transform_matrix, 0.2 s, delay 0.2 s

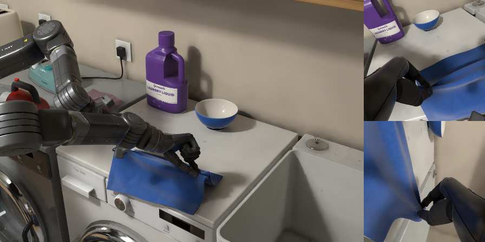R 734 -163 928, 59 -45 -67, 61 79 1, 0, tips 14 36 125, 17 53 126, 6 45 63, -10 42 56, -22 42 51. L 556 -20 930, 28 -22 -93, -62 -79 0, 0, tips 17 -36 124, 17 -52 126, 6 -45 63, -10 -43 56, -22 -42 51. Camera 531 -1107 1615, 15 86 -49, 99 -17 1
right matrix: -0.525 0.613 0.591 0.734 0.416 0.790 -0.450 -0.163 -0.743 0.009 -0.669 0.928; gripper: 0.000; thumb: 0.014 0.036 0.125; index: 0.017 0.053 0.126; middle: 0.006 0.045 0.063; ring: -0.010 0.042 0.056; little: -0.022 0.042 0.051
left matrix: 0.734 -0.617 0.284 0.556 -0.575 -0.787 -0.223 -0.020 0.361 0.001 -0.933 0.930; gripper: 0.000; thumb: 0.017 -0.036 0.124; index: 0.017 -0.052 0.126; middle: 0.006 -0.045 0.063; ring: -0.010 -0.043 0.056; little: -0.022 -0.042 0.051

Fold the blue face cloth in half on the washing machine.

right matrix: -0.462 0.722 0.515 0.689 0.484 0.692 -0.535 -0.198 -0.743 0.002 -0.669 0.972; thumb: 0.020 0.075 0.105; index: 0.024 0.015 0.103; ring: -0.011 0.043 0.056
left matrix: 0.644 -0.724 0.249 0.535 -0.675 -0.690 -0.261 -0.031 0.361 0.000 -0.933 0.976; thumb: 0.019 -0.072 0.106; index: 0.024 -0.016 0.104; ring: -0.010 -0.042 0.056
